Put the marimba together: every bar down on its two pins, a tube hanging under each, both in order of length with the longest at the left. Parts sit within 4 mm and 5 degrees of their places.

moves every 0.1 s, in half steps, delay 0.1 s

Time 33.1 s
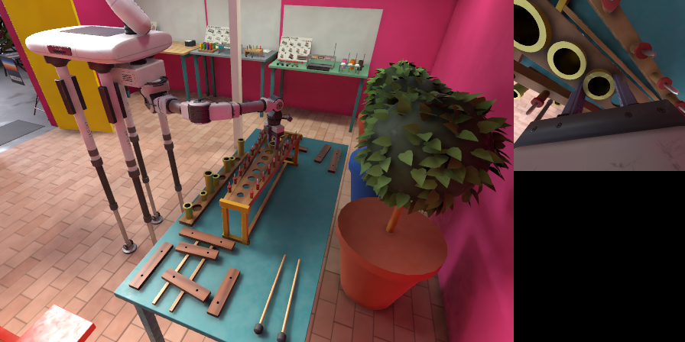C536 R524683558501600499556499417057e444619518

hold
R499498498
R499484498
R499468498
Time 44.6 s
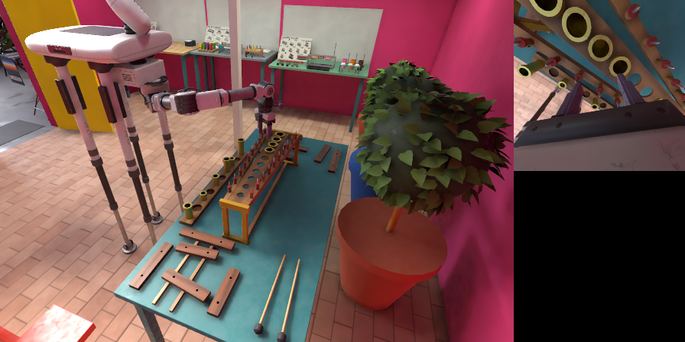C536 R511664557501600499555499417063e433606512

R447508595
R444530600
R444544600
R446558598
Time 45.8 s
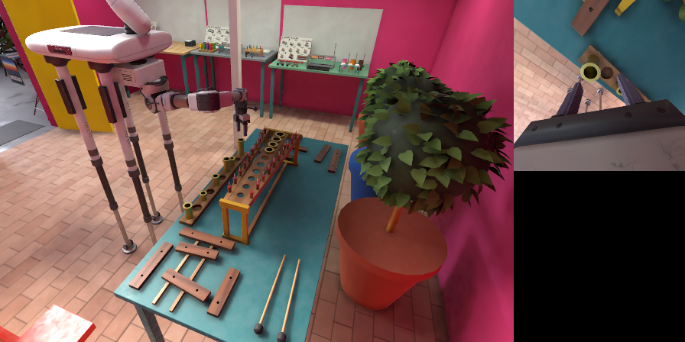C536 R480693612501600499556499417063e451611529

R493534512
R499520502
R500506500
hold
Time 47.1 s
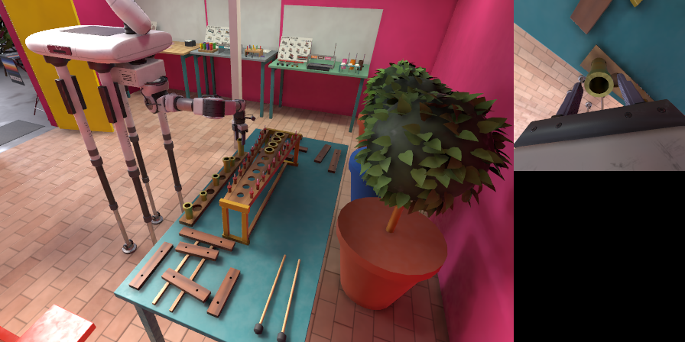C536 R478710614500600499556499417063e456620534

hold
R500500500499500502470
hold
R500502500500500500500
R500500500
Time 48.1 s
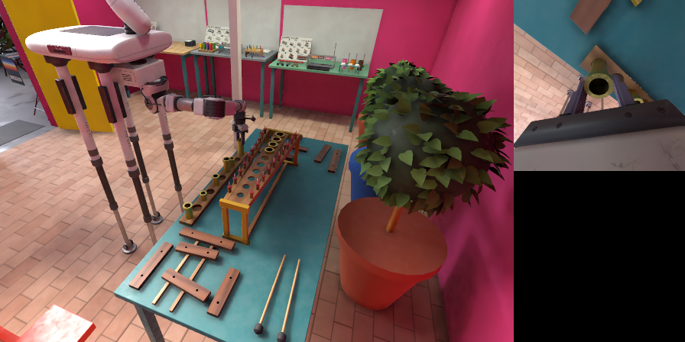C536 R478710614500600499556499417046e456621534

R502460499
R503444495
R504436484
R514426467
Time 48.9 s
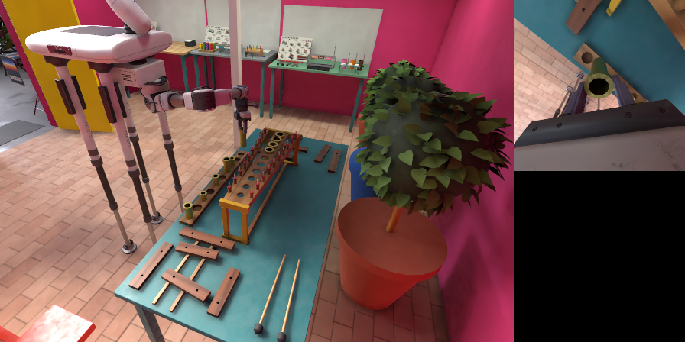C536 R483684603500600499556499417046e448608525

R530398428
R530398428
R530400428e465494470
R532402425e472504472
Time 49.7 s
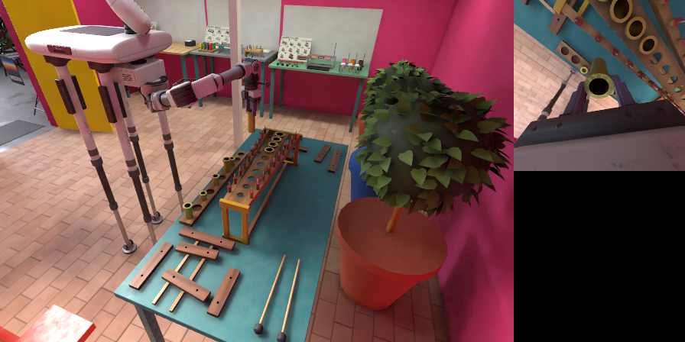C536 R496643571500600499556499417046e431599513

R543456399
R542484402
R540512404e487506489
R540538404
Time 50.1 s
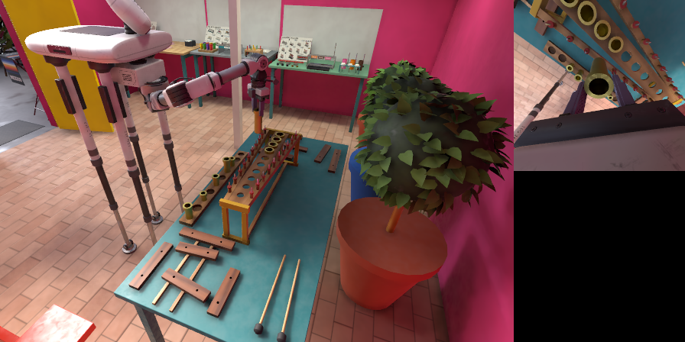C536 R504636551500600499556499417046e428597511

R541548406
R534548420
R525542439
R514538467
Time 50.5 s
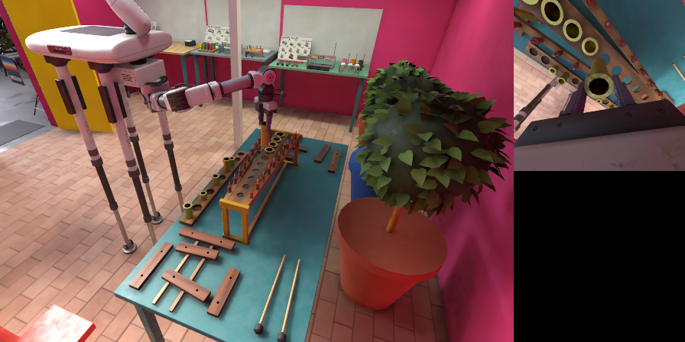C536 R512645533500600499556499417046e427602509

R505534488
R501522498
hold
R500500500502500499500
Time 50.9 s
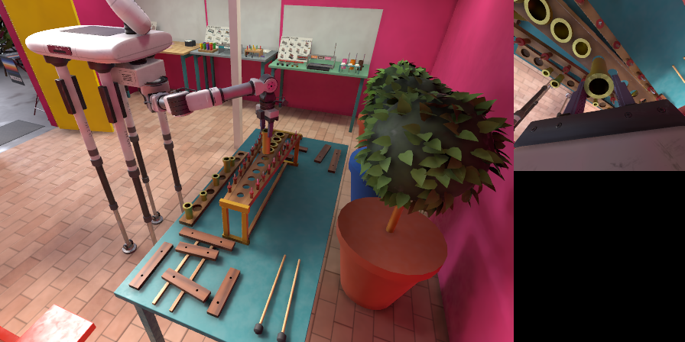C536 R513651530500600498556499417046e428606508

hold
R500500500
R499508502
R499518502
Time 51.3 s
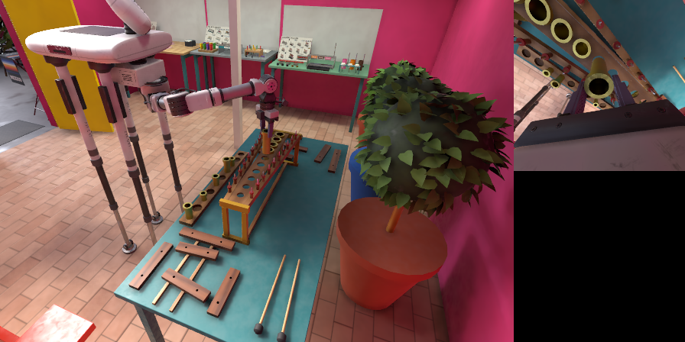C536 R513651530500600499556499417046e427606507

R498524501501500502500
R498526501
R498524501
R500526500
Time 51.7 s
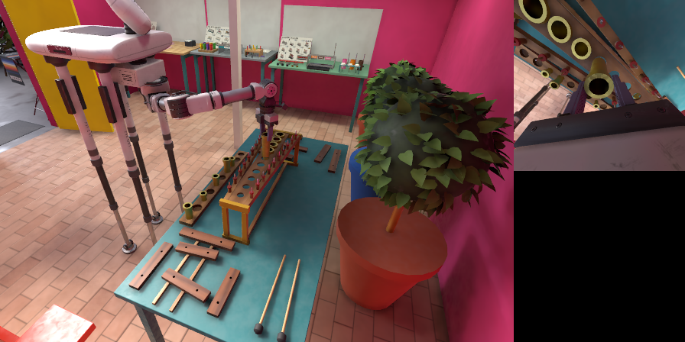C536 R513657530499600500556500417046e427608507

R500534500
R500550500
R501572502
R502584501
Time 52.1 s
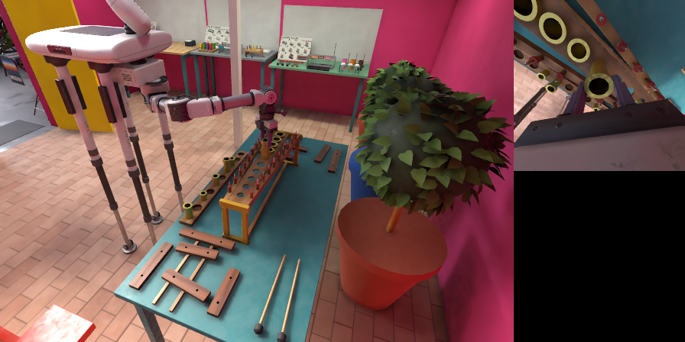C536 R512665530499600499556500417046e427611506

R501582502
R501566502
R501546502
R501528502
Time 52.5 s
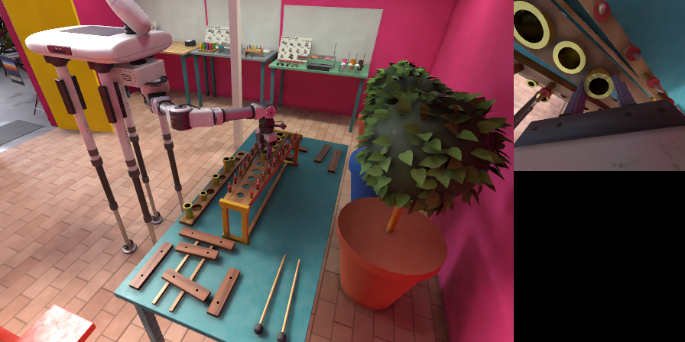C536 R512681530499600499556500417046e428619504

R501514502
hold
hold
R500500500
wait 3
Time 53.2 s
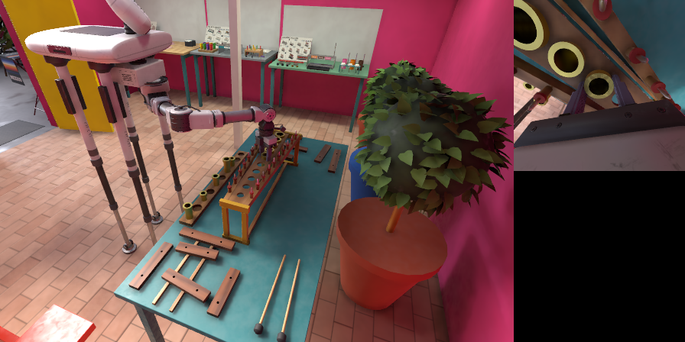C536 R512683530500600499556500417046e427621504

hold
hold
hold
hold
R500500500500500500514
R500500500500500500509
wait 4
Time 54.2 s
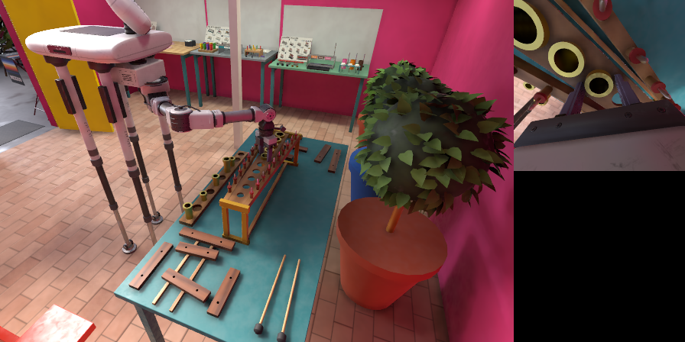C536 R512683530500600499556500417055e427621504

R500496500
R500484500
R497466503
R485450512
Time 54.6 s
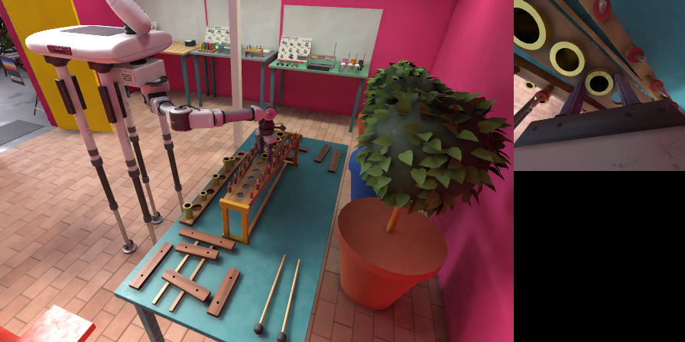C536 R512681530500600499556500417055e427620504

R469440523500502500506
R446434539
R425442553500500500500
R415466560
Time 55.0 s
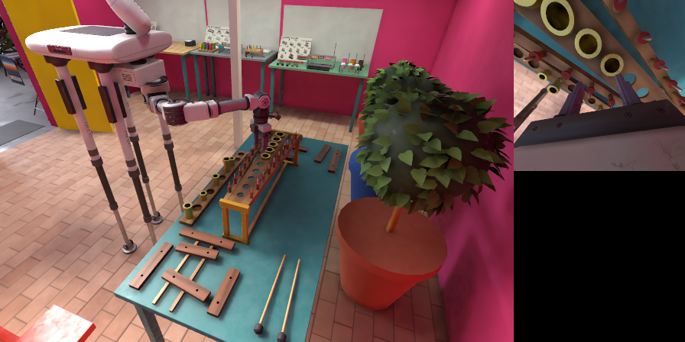C536 R504669536500600499556499417061e423614503

R413498563
R412534565
R412560565
R415578562500500500500
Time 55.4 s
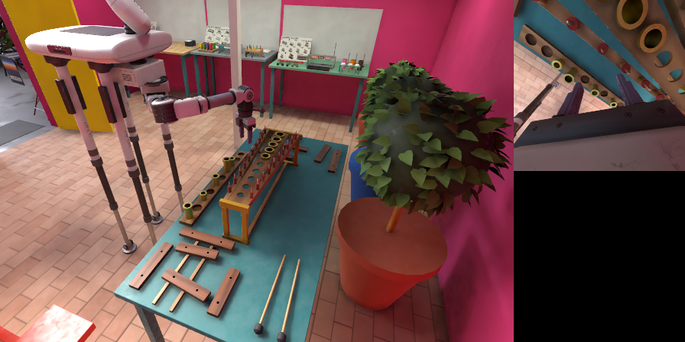C536 R486670549500600499556499417061e414610499

R419590559
R422594558
R428594555e502546493
R438582546
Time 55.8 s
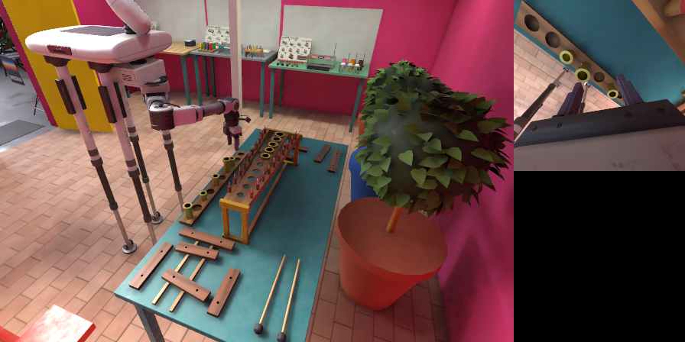C536 R470689562500600499556499417061e411616496

R450570536
R471556522
R488542509
R497524503
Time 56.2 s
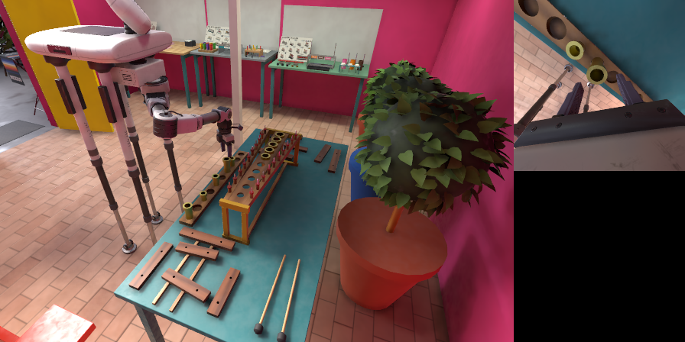C536 R461703568500600499556499417061e413624496

hold
hold
R500500500
R498512501
R496524501
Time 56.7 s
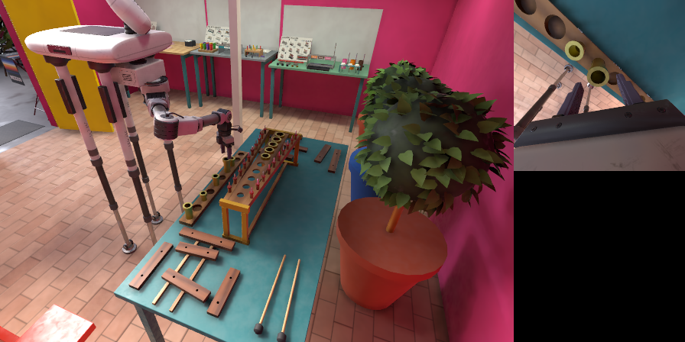C536 R461704569500600499556499417061e413625496

R496534501
R496538501
R498536501
R500528500
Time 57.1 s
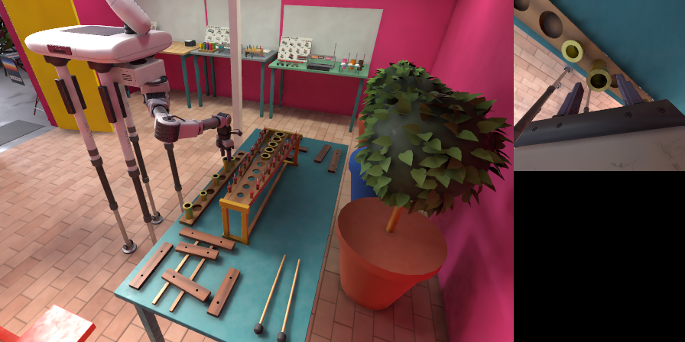C536 R460711569500600499556499417061e414629496

R500516500
hold
hold
R500498500499500498470
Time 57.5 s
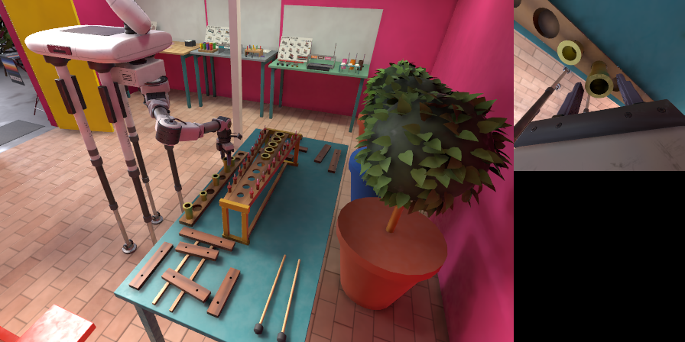C536 R460715569500600499556499417061e414631496

hold
R500500500500500500500
hold
hold
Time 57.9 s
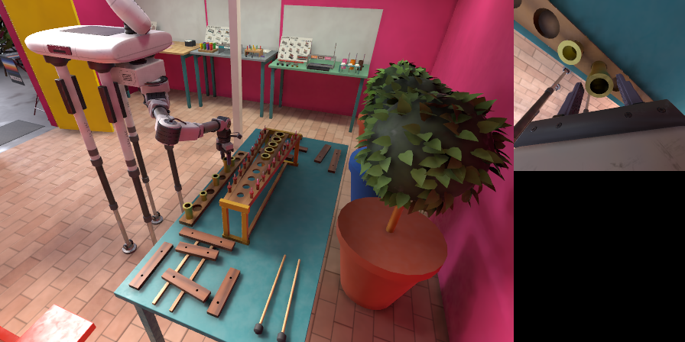C536 R460715569501600499556499417053e414631496

hold
hold
hold
R500480500
R502458499
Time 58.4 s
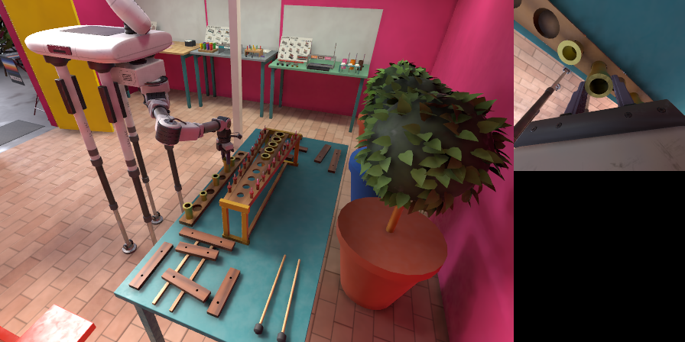C536 R460714569500600499556499417044e414631496

R505440495
R511430487
R526414472e478456496
R537402459e471454493
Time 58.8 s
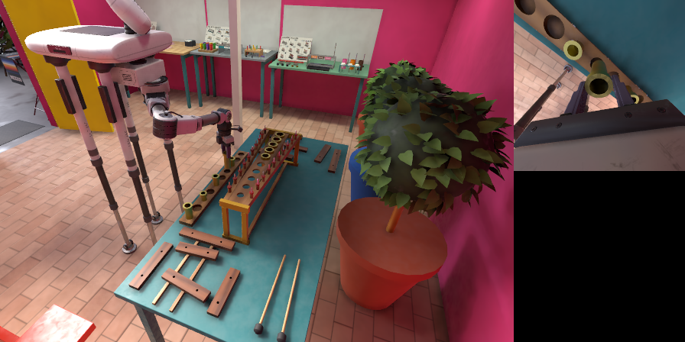C536 R461701567501600499556499417044e412624496

R543394451e475452499
R546390448e480450501
R550388447e485452504
R550388447e492454508
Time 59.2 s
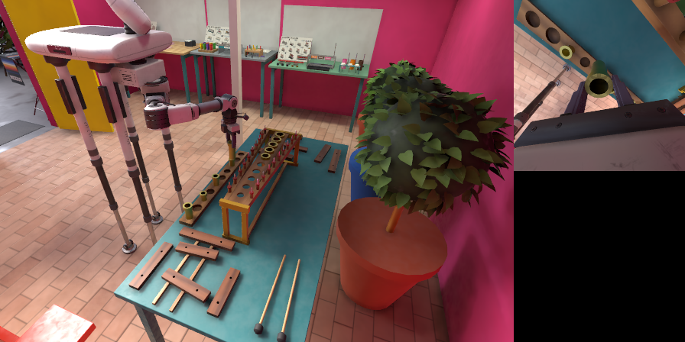C536 R471679557500600499556499417044e407614495

R551390445
R553392442
R558398437
R560408432
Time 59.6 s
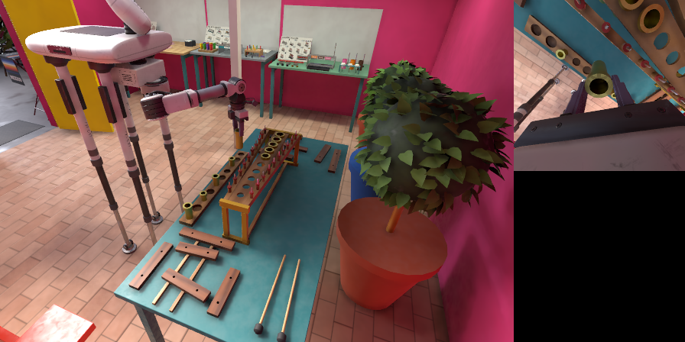C536 R481656545500600499556499417044e406605497

R566428428
R567450426500500500500
R569486425
R569518425
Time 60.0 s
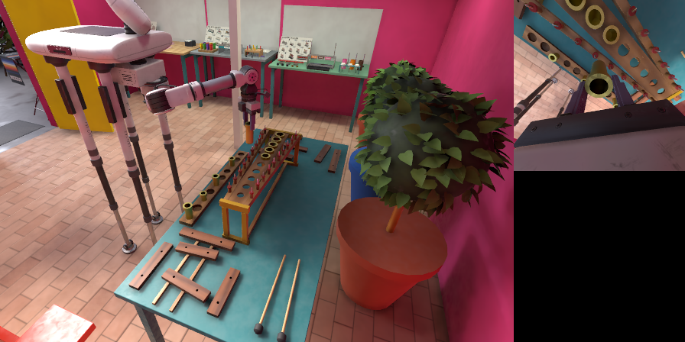C536 R495643530500600500556500417044e411600501

R563546433
R551558445
R532558466
R514548484
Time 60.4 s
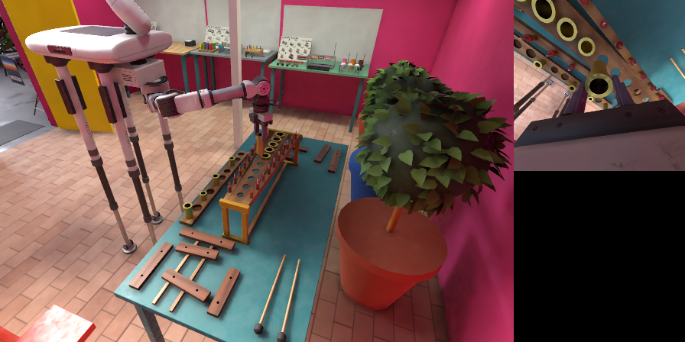C536 R507651517500600500556500417044e419605502

R503528497
hold
R500502500
hold
R500502500
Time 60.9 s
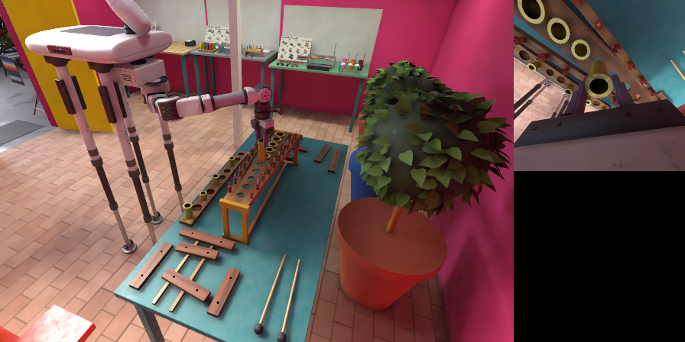C536 R508656516500600499556499417044e420609502

R498510501
R498520501501500502500
R498526501
R499528502
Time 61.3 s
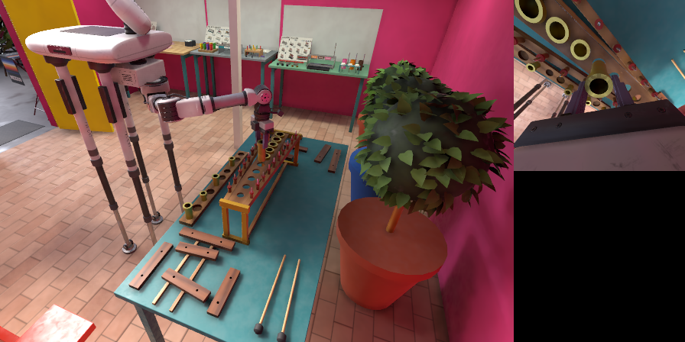C536 R507658516500600499556499417044e420610502

R498528501
R500532500
R500548500
R500570500
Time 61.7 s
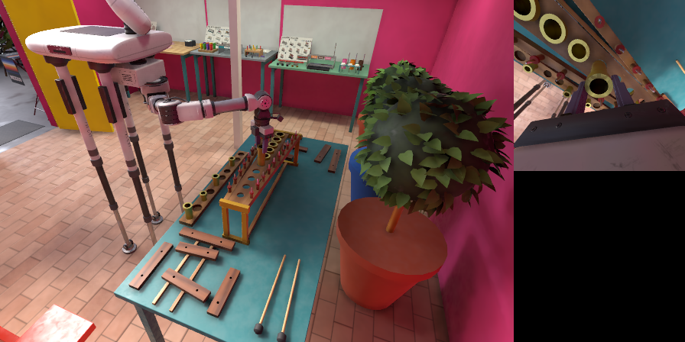C536 R507664516500600499556500417044e420612501

R502596501
R502576499
R500550500
R500532500
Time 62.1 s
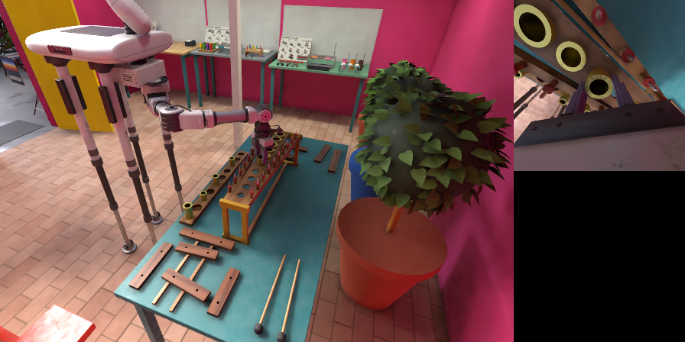C536 R507679516499600499556500417044e420620500

R500518500
hold
hold
R500500500500500500500
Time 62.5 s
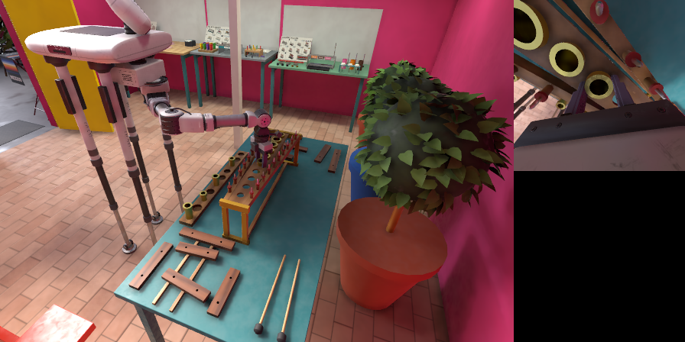C536 R507683516500600499556499417044e420622499

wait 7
R500500500500500500514
R500500500500500500509
hold
hold
R500496500
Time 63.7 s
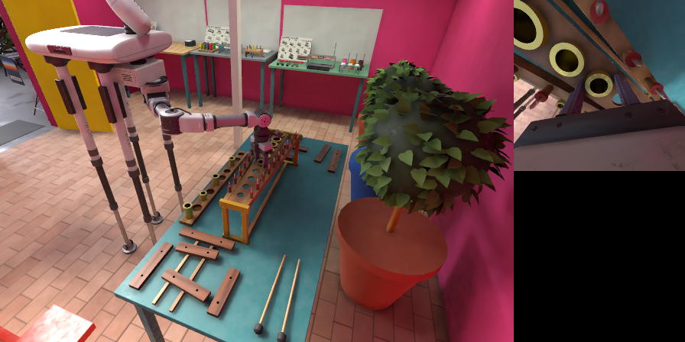C536 R507683516500600499556499417053e419622499

R500486500
R500470500
R495448497
R488434495500500500506
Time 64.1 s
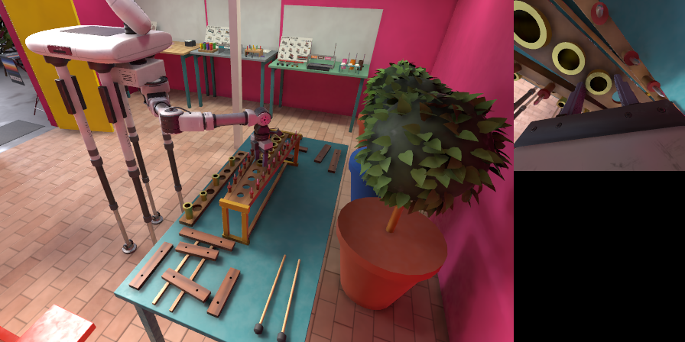C536 R507680516500600499556499417053e419620499

R474426486
R457430478
R435446466
R416466456
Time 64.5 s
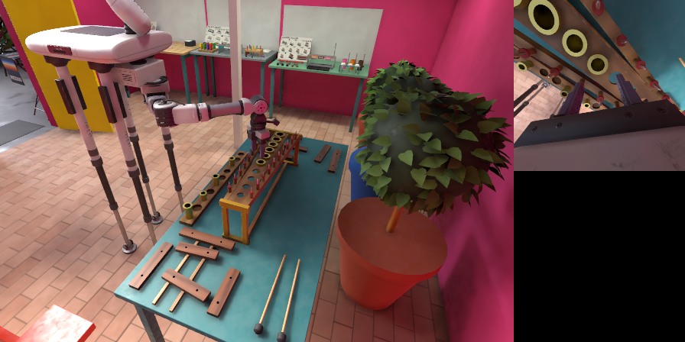C536 R502666513500600499556499417059e414613498

R399490447
R392510444
R392532444
R397546447
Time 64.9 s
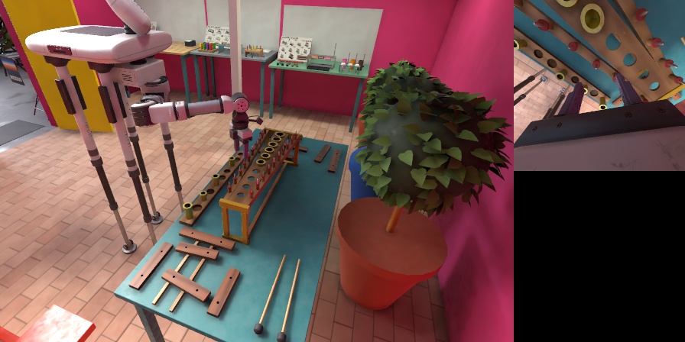C536 R482663504500600499556499417059e394611492

R399556448
R404562449
R406568451
R408574452500500500500
